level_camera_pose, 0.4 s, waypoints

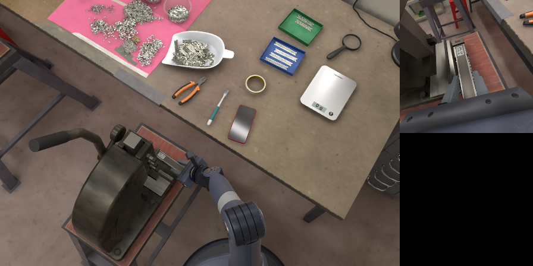R -79 1485 465, -60 69 41, 57 0 82, 32. Camera 2306, 0 93 38, 100 0 0
R480871366440569541557500582032

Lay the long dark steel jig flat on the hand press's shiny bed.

R466875354441571538554500584000
